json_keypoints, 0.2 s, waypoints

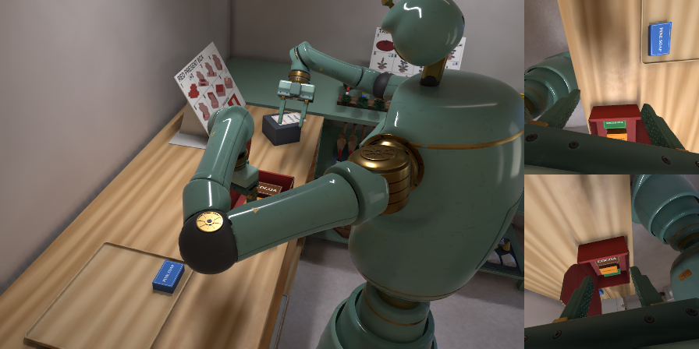R 478 -183 1001, -18 54 -82, -95 -33 -1, 55. L 365 270 999, -1 -2 -100, 100 1 -1, 91. Base. Camera -74 860 1597, 43 -70 -56, -83 -55 5
{"right": {"points": [499.5, -248.1, 1099.5, 513.2, -170.5, 1001.5, 442.1, -195.1, 1000.9]}, "left": {"points": [366.6, 271.8, 1119.0, 420.6, 270.3, 998.3, 309.5, 269.4, 999.8]}, "base": [0.0, 0.0, 0.000]}

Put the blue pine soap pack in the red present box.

{"right": {"points": [499.8, -248.3, 1099.2, 513.5, -170.7, 1001.2, 442.4, -195.3, 1000.7]}, "left": {"points": [387.7, 307.0, 1098.6, 440.0, 290.0, 978.4, 333.8, 322.6, 978.8]}}
